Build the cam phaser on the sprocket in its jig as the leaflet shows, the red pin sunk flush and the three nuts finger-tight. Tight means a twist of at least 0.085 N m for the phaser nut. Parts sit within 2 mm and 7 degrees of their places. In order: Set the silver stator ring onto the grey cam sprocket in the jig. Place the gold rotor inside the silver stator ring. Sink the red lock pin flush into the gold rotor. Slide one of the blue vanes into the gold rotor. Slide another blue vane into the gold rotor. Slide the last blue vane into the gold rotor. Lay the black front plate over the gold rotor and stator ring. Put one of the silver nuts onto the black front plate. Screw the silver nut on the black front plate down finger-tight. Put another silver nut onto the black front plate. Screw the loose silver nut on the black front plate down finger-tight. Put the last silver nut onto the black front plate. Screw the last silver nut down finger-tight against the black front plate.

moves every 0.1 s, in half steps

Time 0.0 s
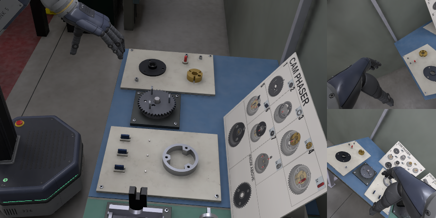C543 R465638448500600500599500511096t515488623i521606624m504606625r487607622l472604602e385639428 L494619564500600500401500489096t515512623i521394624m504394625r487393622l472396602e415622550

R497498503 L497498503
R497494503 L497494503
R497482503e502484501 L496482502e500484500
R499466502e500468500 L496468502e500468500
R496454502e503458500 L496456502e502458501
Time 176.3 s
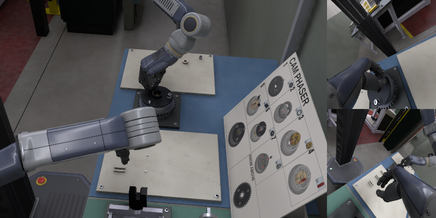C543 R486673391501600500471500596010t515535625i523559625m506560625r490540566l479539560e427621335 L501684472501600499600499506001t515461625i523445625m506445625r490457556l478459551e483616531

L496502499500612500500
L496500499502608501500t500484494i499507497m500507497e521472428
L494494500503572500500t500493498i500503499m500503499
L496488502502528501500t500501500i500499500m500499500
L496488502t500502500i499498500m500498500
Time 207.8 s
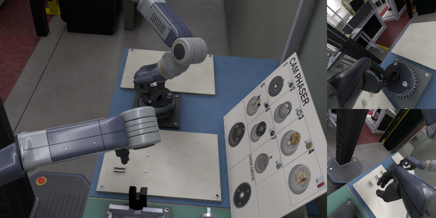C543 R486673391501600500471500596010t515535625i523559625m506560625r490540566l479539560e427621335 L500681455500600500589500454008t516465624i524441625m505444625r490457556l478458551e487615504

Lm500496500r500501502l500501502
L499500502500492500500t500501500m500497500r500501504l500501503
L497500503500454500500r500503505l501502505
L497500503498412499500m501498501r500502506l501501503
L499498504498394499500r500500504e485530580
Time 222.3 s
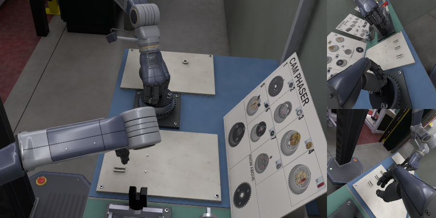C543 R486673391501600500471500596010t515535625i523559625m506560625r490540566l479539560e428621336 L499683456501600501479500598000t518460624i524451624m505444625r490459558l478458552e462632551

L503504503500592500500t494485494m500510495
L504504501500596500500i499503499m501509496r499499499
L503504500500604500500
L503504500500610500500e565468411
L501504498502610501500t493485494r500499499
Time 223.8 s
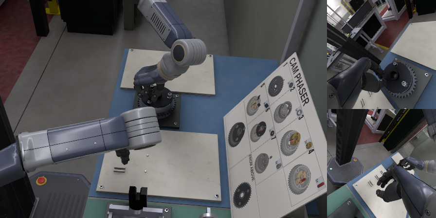C543 R486673391501600500471500596010t515535625i523559625m506560625r490540566l479539560e427621335 L500682455501600500589499454004t516464625i523449624m507440626r490457556l478458551e487613504

Lt499504500i501490501m500498500r500501502l500500503
Li500490501r500502506l501502505
Li500495501r500501504l501503505
L499500504500470500500r500501506l501502504
L499500504500426500500m499501500r500501505l500500503e495516549
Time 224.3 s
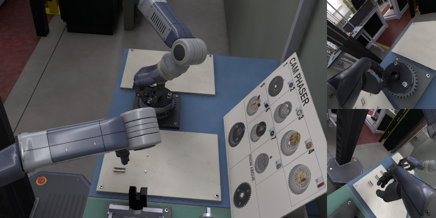C543 R486673391501600500471500596010t515535625i523559625m506560625r490540566l479539560e427621335 L500682455501600500593499462014t515468624i524439625m507438626r490459562l479461556e487614505

L499498504497400500500r500502503l500500502
L499498504497392500500r500500502l500500502e482532590
L497498503499390502500r500500501
L496498502499390502500e461534602
L496498502498392499500
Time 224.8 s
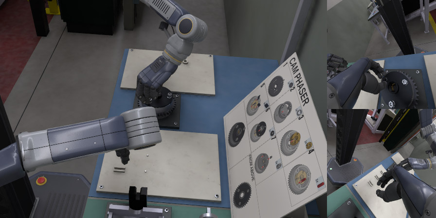C543 R486673391501600500471500596010t515535625i523559625m506560625r490540566l479539560e427621335 L500682455500600501581499559014t515468624i524439625m506439626r490460566l478461559e480622530

L496500505498392499500e444530594
L497500503497394500500
L497500503498398499500
L496500502498404499500e442534545
L494498500498408499500e445542526
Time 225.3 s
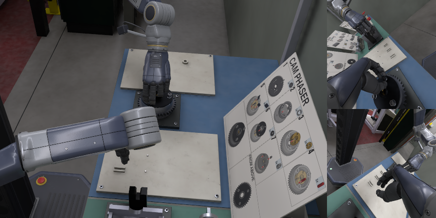C543 R486673391501600500471500596010t515535625i523559625m506560625r490540566l479539560e427621335 L500682456501600501495499600014t515468624i524439625m506439626r490460566l478461559e464630550

L496498499500412500500
L496500499499410502500
L497500500498406499500
L500498500501402498500
L500500500500396500500
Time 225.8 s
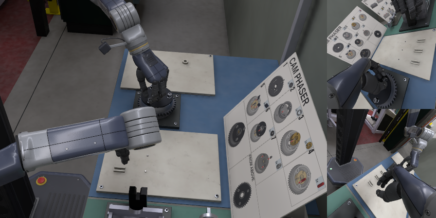C543 R486673391501600500471500596010t515535625i523559625m506560625r490540566l479539560e428621335 L500682455500600499419501559014t515468624i524439625m506439626r490460566l478461559e452647544

L497502500500392500500
L496502502502390501500t500499500m500502499e512536396
L497502503502390501500t500495500i500504500m500506499
L499502502503390500500e537500394
L494506500504420501500t500495500i500505500m500505500
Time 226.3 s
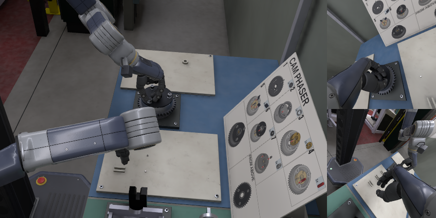C543 R486673391501600500471500596010t515535625i523559625m506560625r490540566l479539560e428621335 L500682455501600498408500460007t515465625i524442625m506444625r490460566l478461559e455656517

L494510500503464500500t501500500i500505500m500504500
L496512505i500505500m500499500
Lt500500499i500505500
L497506503502530501500t500490497i499502499m500503498
L497502503502576501500t500484495i498504497m500506498r500500497l501500497e478504568
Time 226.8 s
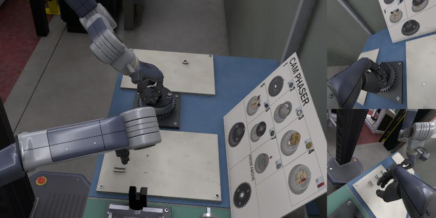C543 R486673391501600500471500596010t515535625i523559625m506560625r490540566l479539560e428621336 L500684455501600499411501454005t515465625i524447626m506445624r490460566l478461559e454656515

L496500505502602501500t501479493i498506496m500507497
L498500506502608501500i498507497r500500497e471488600
L499500504500610500500t500482494r500500497l501500498e491466601
L500502503501610498500i498508497m499507497l501500498
L499502502501608498500r500500497l500500498
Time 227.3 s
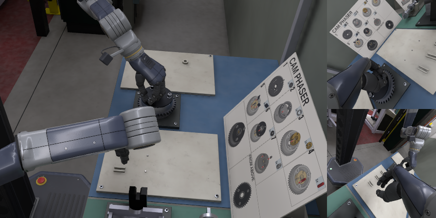C543 R486673392501600500471500596010t515535625i523559625m506560625r490540566l479539560e428621336 L499684455501600500414500550001t517462624i524445625m506446624r490460561l479461555e450650541

L499502502500602500500t498484494r500500497l500500498
L499502504499596502500
L500502503500590500500m501505498r500499497l500499498
L500502503500588500500
L500502503500590500500
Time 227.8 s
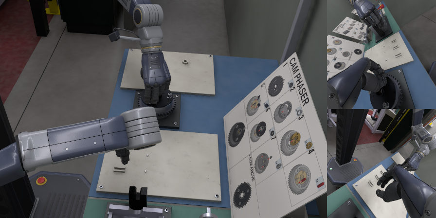C543 R486673391501600500471500596010t515535625i523559625m506560625r490540566l479539560e428621335 L500684456501600500486500599000t517461624i524445625m506447624r490459557l479460552e463630551

L499500502500594500500t496485494i497509496r499499499l500499499
L499500502500600500500
L497502500502606501500e561472421
L497500500502608501500i498511496r500498499l500499499
L496500502502610501500
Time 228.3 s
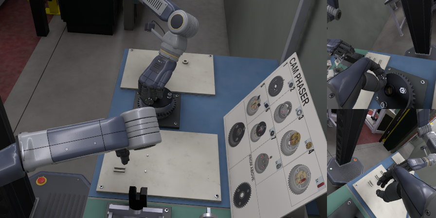C543 R486673391501600500471500596010t515535625i523559625m506560625r490540566l479539560e427621335 L500684455501600500573499568000t517461624i524444625m506447624r490458556l478458551e478624533

L496500502500612500500e544462395
L496500502500612500500
L497500503503610500500
L497500503503608500500e514468406
L496496505503584500500t498492497i499504498m500502499
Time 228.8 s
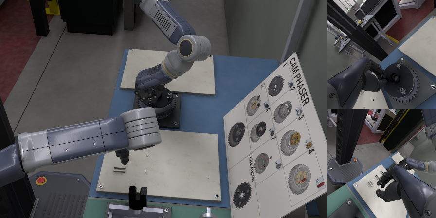C543 R486673391501600500471500596010t515535625i523559625m506560625r490540566l479539560e427621335 L500684455501600499596499471000t516462624i524446625m506447624r490457556l478458551e487615507

L496488505503540500500t501500500i500499500m500501500
L498486506t500501500i500498500m500499500
L499488504t500502499i500497500m500497499
L497494503498500499500t500503499i500496500m500496499
Li500496500m500496500
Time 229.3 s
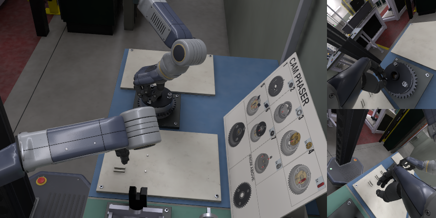C543 R486673391501600500471500596010t515535625i523559625m506560625r490540566l479539560e427621335 L500682455501600500589499454006t516465624i525443625m506444624r490457556l478458551e487613504

Li500497500r500501502l500501501
L499500502500474500500t500501501i500498500m500497501r500502504l500501503
L499500502500430500500t499501501r500501503l501503504e496516541
L497500503500402500500r500501506l501501504
L498498506497392500500i499499500e486528589
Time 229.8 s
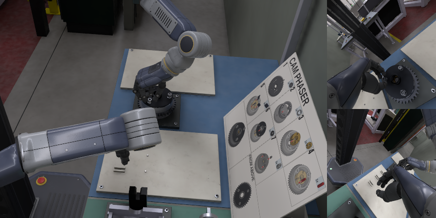C543 R486673391501600500471500596010t515535625i523559625m506560625r490540566l479539560e427621335 L500682455501600501600499497013t515467625i525440625m506440625r490459560l478460555e486616513

L498500506497390500500r500500504l500500502
L497498503497392500500r500500502l500500502
L497498500498392499500r500500502e454532598
L497498500500390500500l500500502
L497500503497394500500e443524583
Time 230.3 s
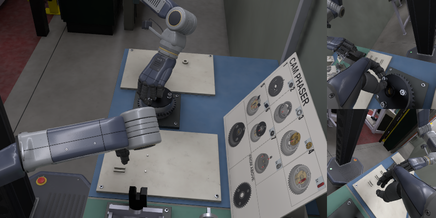C543 R486673391501600500471500596010t515535625i523559625m506560625r490540566l479539560e427621335 L500682456501600501552499586013t515467625i524439625m506440625r490459565l478460558e475625540

L497500503497398500500r500501501
L495500503500402500500l501500501e442534548
L494500500498408499500
L496498499498412499500l501501501e453544512
L497498500500412500500
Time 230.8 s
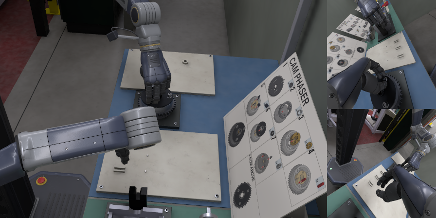C543 R486673391501600500471500596010t515535625i523559625m506560625r490540566l479539560e427621335 L499682456501600500464500593013t515467625i524439625m506439625r490460566l479460559e460634551

L498500499500410500500
L498500499500406500500
L497500500500398500500
L499500502501392498500e485560407
L499500502501390498500
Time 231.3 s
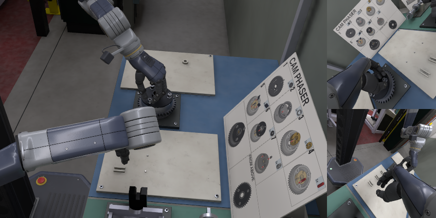C543 R486673391501600500471500596010t515535625i523559625m506560625r490540566l479539560e428621335 L500682455501600499403501526013t515467625i524439625m506439625r490460566l479461560e451653535

L497502500502390501500t500494500i500504500m500504500e524522394
L496504502502390501500
L496504502503412500500i500504500m500505500
L496510502503456500500t500500499i500504500m500505500
L497512503i500504500m500499500
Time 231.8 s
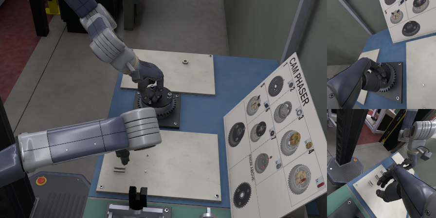C543 R486673391501600500471500596010t515535625i523559625m506560625r490540566l479539560e428621335 L500682455502600499416501446005t514464625i524443625m506444625r490460566l479461560e455656513

Li500504500m500499500
L497506503502522501500t500499500i500505500e500498518
L497504503503566503500t500496500i500501500m500501500
L497504503502598501500t501490497i499502498m500504499r500499498l500500498e469502590
L496502505502608501500t502483494i498504497m500507497r500500497
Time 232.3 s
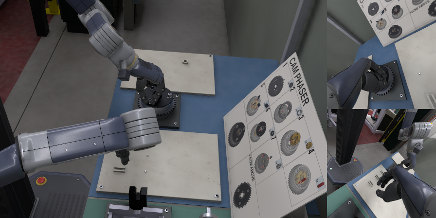C543 R486673391501600501471500596010t515535625i523559625m506560625r490540566l479539560e428621335 L500684455501600500401501486004t515465625i524447625m506444625r490460566l479461559e452656524

L496500505502610501500t501482493i498506497m499508496r500500497l501500497e485470602
L499500504500612500500i498507497m499509496r500500497
L499500504500608500500t499485495r500500497l501499497e527428593
L499502507500602500500t498485495i499506498r500500497
L500502506500596500500i499504499r500500497l500500498
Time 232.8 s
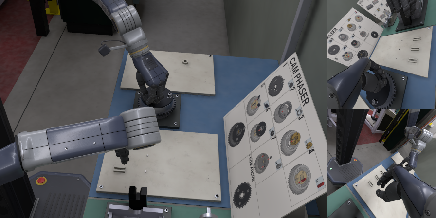C543 R486673391501600500471500596010t515535625i523559625m506560625r490540566l479539560e428621336 L499684455500600500437500577000t518461624i523449624m506444625r490460561l479460555e455641548

L503500505500590500500t496487495m500510496r500500497l500500498
L503500505500586500500
L505500504500586500500
L505500504500592500500t495487495m499509496r500499498l500499498
L503500503500596500500
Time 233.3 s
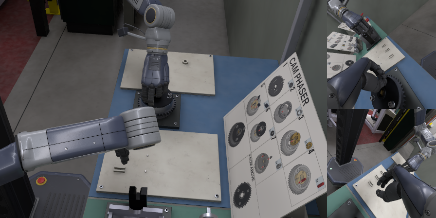C543 R486673391501600500471500596010t515535625i523559625m506560625r490540566l479539560e428621336 L499684456501600501516499599000t518461624i523449624m506444626r490460558l479460552e468627547

L504500501500602500500
L503500500500608500500t495487495m500510495r499499499l500499499
L503500497500612500500e558466397
L503500497500612500500
L500500497500610500500t494487495i500503499m500509496r500498500e538462390
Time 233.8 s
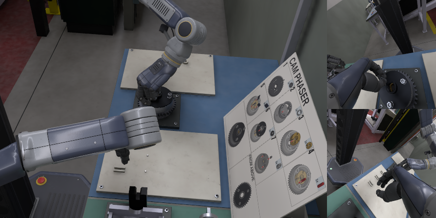C543 R486673391501600500471500596010t515535625i523559625m506560625r490540566l479539560e428621335 L500684456501600500592499538000t517461624i523449624m505444625r490459556l478459551e483621524

L498500496500610500500
L498500496500610500500
L497496497502598501500t495492496i500501499m500506497e508470424
L495490496502556501500t499498499i499500500m500501499r500501500
L494484498500518500500t500501500i500498500m500499500
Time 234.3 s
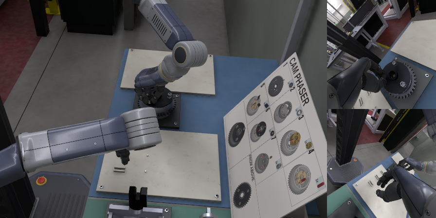C543 R486673391500600500471500596010t515535625i523559625m506560625r490540566l479539560e427621335 L500684456501600500590499456001t517462624i523449624m505443626r490457556l478459551e487613504

Lt500502500i500498500m500498499
Lt500503500i500497500m500497500
Lt500503500i500497500m500497500
Li500497500
L499498502
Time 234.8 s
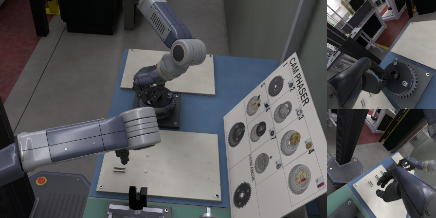C543 R486673391501600500471500596010t515535625i523559625m506560625r490540566l479539560e427621335 L500682455501600499589499454009t517465624i523444624m505439626r490458556l478459551e487612504

L499498502500498500500i500499500
L499498504500466500500
L499500504500422500500
L499500504500398500500i500498500r500500501l500500501e489526576
L498500506497392500500t499501501i500497501r500502503l500501501
